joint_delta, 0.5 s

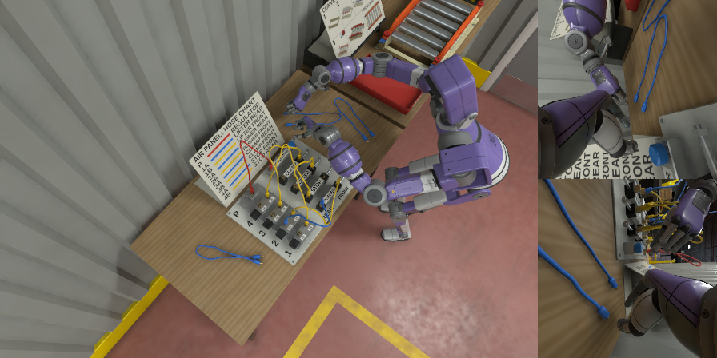R joints 89 47 -52 78 82 -43 -80, 705 -245 878, 70 -14 -70, 19 98 0, 13, tips 15 27 124, 15 67 126, 6 43 74, -10 40 66. L joints 91 9 -49 81 48 -58 -57, 669 -84 922, 72 -3 -69, 4 100 0, 14, tips 15 -26 124, 15 -67 126, 7 -43 74, -10 -40 66. Torso joints 349. Base. Camera 732 833 2370, 3 -43 -90, -100 -3 -2

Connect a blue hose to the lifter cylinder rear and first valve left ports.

R478478534421625457286499t500500500i500500500m500500500r500500500 L500500500500500500500499t500500500i500500500m500499500r500500500 B500500500
